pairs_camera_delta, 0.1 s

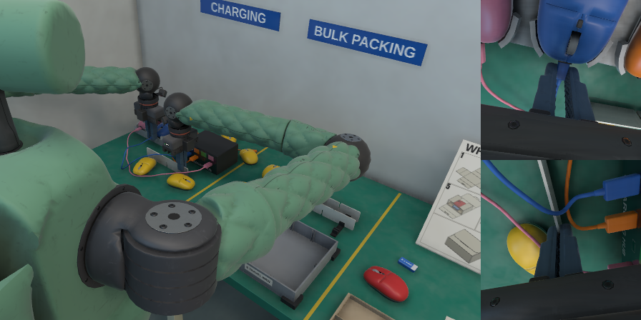R -188 19 1247, -4 84 55, 62 -41 67, 1. L -317 -88 1386, -3 83 56, 79 37 -50, 11. Base. Camera 750, 4 -83 -55

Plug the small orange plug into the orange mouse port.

R: position x=+0 y=+0 z=+0 grip=-1 | L: position x=-1 y=+0 z=-1 rotation rx=-0.1 ry=+0.0 rz=+0.0 grip=+14 | base forward=+0 left=+0 turn_left=+0.0
